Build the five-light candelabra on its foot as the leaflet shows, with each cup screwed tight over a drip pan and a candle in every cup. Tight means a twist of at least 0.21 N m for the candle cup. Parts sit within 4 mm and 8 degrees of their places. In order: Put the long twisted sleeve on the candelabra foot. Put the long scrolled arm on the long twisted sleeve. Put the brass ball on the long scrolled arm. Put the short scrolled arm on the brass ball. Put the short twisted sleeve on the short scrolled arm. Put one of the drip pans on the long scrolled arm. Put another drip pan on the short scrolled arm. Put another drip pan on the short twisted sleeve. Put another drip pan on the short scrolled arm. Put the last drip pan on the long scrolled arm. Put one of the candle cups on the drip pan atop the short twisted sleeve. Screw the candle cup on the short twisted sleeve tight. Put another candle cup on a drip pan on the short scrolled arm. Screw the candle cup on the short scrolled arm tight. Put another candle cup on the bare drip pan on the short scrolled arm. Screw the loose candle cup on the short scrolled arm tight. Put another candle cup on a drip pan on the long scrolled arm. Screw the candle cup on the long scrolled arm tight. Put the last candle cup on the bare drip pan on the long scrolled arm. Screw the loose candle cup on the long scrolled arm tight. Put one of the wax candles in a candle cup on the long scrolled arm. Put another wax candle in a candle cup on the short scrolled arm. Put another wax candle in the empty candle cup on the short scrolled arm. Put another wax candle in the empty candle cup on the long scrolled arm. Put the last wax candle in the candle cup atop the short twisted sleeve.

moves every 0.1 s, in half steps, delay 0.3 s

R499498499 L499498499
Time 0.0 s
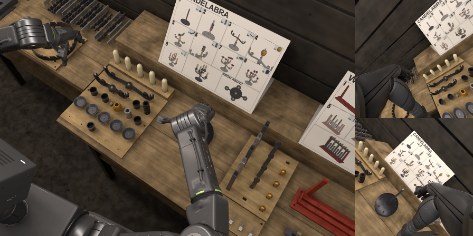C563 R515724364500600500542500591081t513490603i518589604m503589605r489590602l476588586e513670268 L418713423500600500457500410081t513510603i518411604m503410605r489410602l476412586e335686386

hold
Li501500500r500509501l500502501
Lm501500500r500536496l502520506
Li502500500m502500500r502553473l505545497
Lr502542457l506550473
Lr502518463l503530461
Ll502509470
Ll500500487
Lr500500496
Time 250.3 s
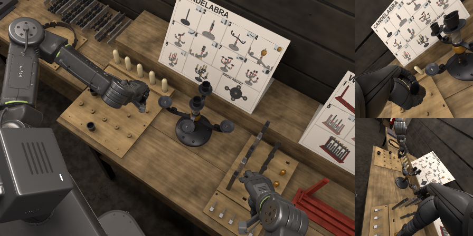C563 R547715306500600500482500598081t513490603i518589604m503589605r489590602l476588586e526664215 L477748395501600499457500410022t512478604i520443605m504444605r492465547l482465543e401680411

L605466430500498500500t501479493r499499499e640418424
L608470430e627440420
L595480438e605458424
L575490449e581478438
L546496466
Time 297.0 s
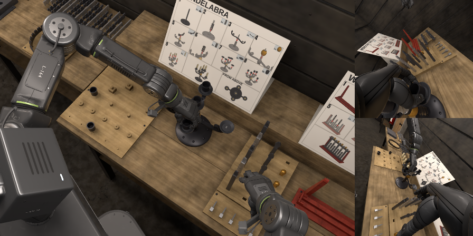C563 R546715306500600500482500598081t513490603i518589604m503589605r489590602l476588586e526664215 L508746375500600500406500534022t516477604i520443605m505444605r492466548l482466543e421675407

L497498497500506500500t497470487r500499499l500499500
hold
L497498497500504500500
L497498497500504500500
L498498496500506500500
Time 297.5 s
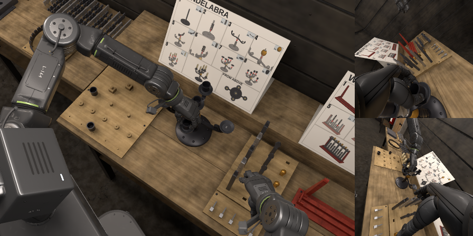C563 R547715306500600500482500598081t513490603i518589604m503589605r489590602l476588586e526664215 L508746375500600500408500540021t516477604i520443605m504444605r492464547l482465543e421676407

Lt496470486
hold
L498498496500504500500
Lt496470487
L497498497500504500500
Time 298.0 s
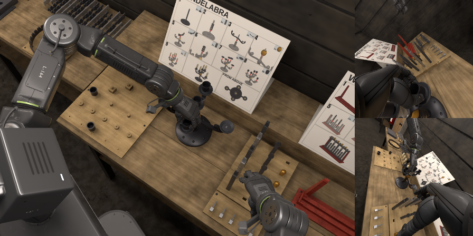C563 R547715306500600500482500598081t513490603i518589604m503589605r489590602l476588586e526664215 L508746375500600500409500542022t515477604i520443605m504444605r492464547l482465543e421677407

L497498497500504500500
L497498497500504500500
L497498497500504500500
L497498497500504500500
L498498496500504500500t496470487
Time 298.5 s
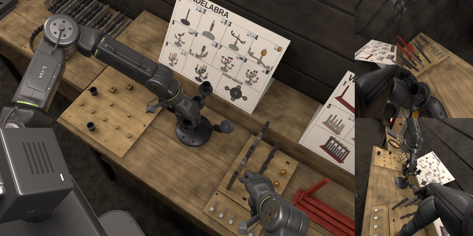C563 R547715306500600500482500598081t513490603i518589604m503589605r489590602l476588586e526664215 L508746375500600500410500544022t514478604i520443605m504444605r492464547l482465543e421677408

L498498496500504500500
L497498497500504500500
L497498497500504500500
L497498497500504500500
L498498496500504500500
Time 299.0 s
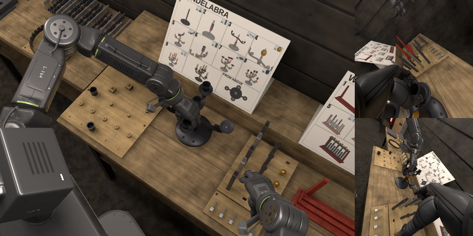C563 R546715306500600500482500598081t513490603i518589604m503589605r489590602l476588586e526664215 L508746375500600500411500546022t513477604i520443605m504444605r492464547l482465543e421678408

L497498497500500500500
hold
hold
hold
hold
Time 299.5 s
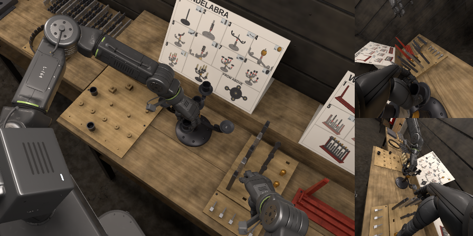C563 R547715306500600500482500598081t513490603i518589604m503589605r489590602l476588586e526664215 L508746375500600500411500546022t513477604i520443605m504444605r492464547l482465543e421678408

L499498499500492500500
L499498499500484500500
L499498499500480500500
L499498499500480500500t498477492i499511497m501511496
L499498499500486500500t499492498i499504499m500504499
L499498499500490500500t501500500i500499500m499500500
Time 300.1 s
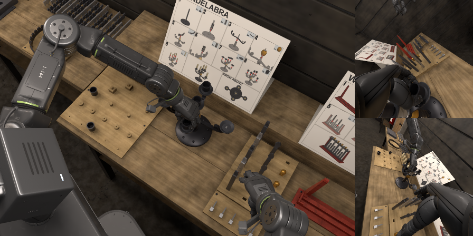C563 R546715306500600500482500598081t513490603i518589604m503589605r489590602l476588586e526664215 L508746375500600500408500540022t511477604i520443605m504443605r492464547l482465543e421676407

Lt501501500i499498500m499499500
L497496497500496500500t501499500i500499500
L496478499500496500500t501499500i500499500
L490458505500494500500t501503499i500496500m500496499e487476497
L464452522501486499500t501510499i500491500m501490499r500500503l500502502
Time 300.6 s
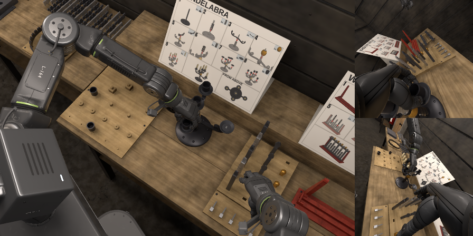C563 R547715306500600500482500598081t513490603i518589604m503589605r489590602l476588586e526664215 L508745375500600500405500532026t511480604i520441605m504442605r492464547l482465543e421675407

L434462541500476500500t501504500i500497500m501495500r500501503l500501502
L408486555500470500500t500505500i500494500m501494500r500503504l500501505e392516519
L395510562500468500500m501498500r500501504l500501504e382542518
L389530559500468500500t500503500i500498500m501498500r500500504l500500503e376562513
L387542555500466503500e377566503
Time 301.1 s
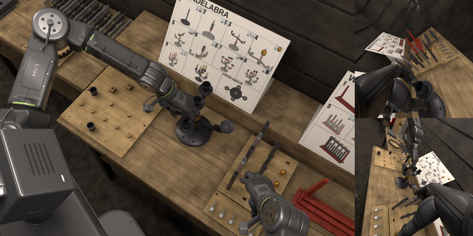C563 R547715306499600501482499598081t513490603i518589604m503589605r489590602l476588586e526665215 L502738380500600500402500521039t512486604i520435605m505434605r492465550l482466545e409671408

L387550546500466503500l500500501e379570492
L385554539500466503500i500499500r500500502l501501502e378568480
L384558534501466501500i500499500
L383560527501466501500t500501500m500499500
L385564518499466501500
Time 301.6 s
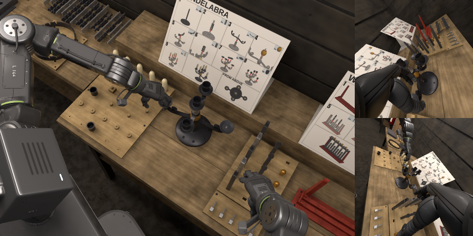C563 R546715306499600500482500598081t513490603i518589604m503589605r489590602l476588586e526665215 L478746392501600500400501497044t512489604i520432605m506432605r492466554l482466549e381686409

L386564511499466501500
L388564505500468500500
L388564500501468501500e412514433
L389566492501466501500e421502432
L387566488500466503500e435488437
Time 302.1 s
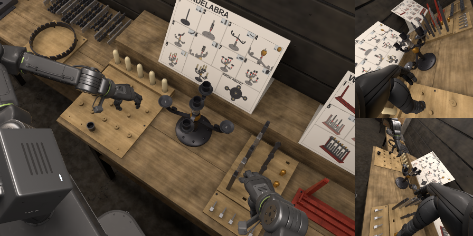C563 R546715306499600500482500598081t513490603i518589604m503589605r489590602l476588586e526665215 L453759397501600499404501471046t512490604i520431605m506431605r492466556l482467550e356697397

L390568485499468501500e444480442
L396568482499472501500e460476454
L415562484500482500500e478480470
L437552487e491486486
L464534492
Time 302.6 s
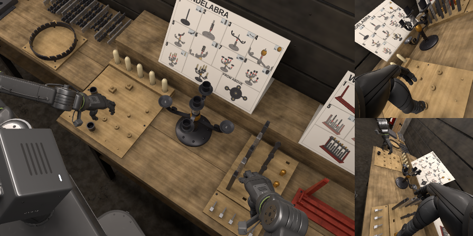C563 R546715306500600500482500598081t513490603i518589604m503589605r489590602l476588586e526664215 L427776396501600500416500446046t512490604i520431605m506431605r492466556l482467550e341695383

L483518495
hold
hold
L499498499
L499500499
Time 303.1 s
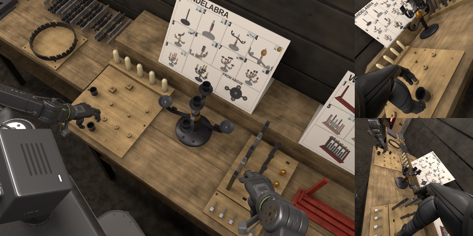C563 R546715306500600500482500598081t513490603i518589604m503589605r489590602l476588586e526664215 L418783394501600500418501443046t512490604i520431605m506431605r492466556l482467550e340693381

L499508499501500501500
L499518499501498501500e517508517
L500526497e518506524
L500528497t500496500i500503500m500502500e520506526
L500520497t500494500i500505500m500504500e517504520
L499510499500502500500t500492500i500507500m500507500e512500513
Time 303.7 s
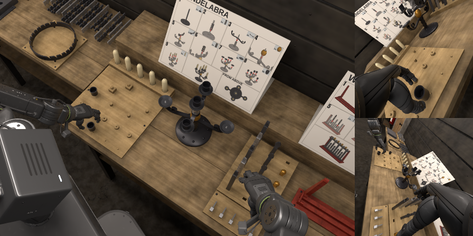C563 R546715306500600500482500598081t513490603i518589604m503589605r489590602l476588586e526664215 L418786394500600500418500443046t512490604i520431605m506431605r492466556l482467550e341694384

Lt500489500i500511500m500511500e509498508
Lt500490500i500510500m500511500
L499498499500502500500t500497500i499501500m499500500r500500499l500500499
Lt501490497i499502498m499501498r500500498l500500498e505492510
Lt502481494i498507498m499505497r500500497
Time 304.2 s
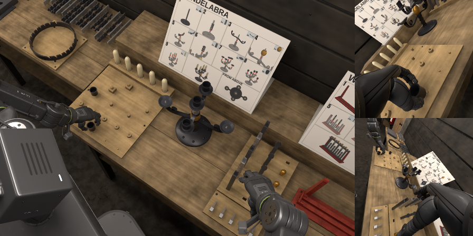C563 R546715306500600500482500598081t513490603i518589604m503589605r489590602l476588586e526664215 L418788394500600500418500443026t512480604i520441605m506441605r492466556l482467550e344694386

Lt502482494i499510498m500508497l501500498
Lt502481494i499514497m500511497r500500498l501500498
Lm500512497r500500498
Lt502480494r499500498l500500498
Lt502479493r499500498l500500498
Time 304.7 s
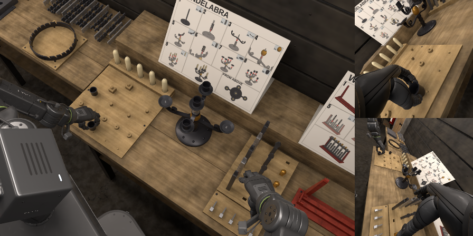C563 R546715306500600500482500598081t513490603i518589604m503589605r489590602l476588586e526664215 L418788394500600500417500444023t513477604i520441605m505442604r492466552l483467548e345693387

hold
L500498497r500499498l500500498
L501498496
hold
Lr500499498l500499499
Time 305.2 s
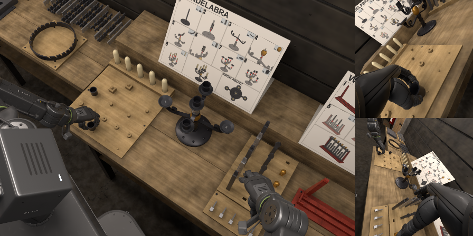C563 R546715306500600500482500598081t513490603i518589604m503589605r489590602l476588586e526664215 L418788394500600500417500444022t512478604i521443605m505443605r491466550l482467545e345693387

hold
hold
L499492499
L499484499
Re500500500 L500468497e491478489
L503452500
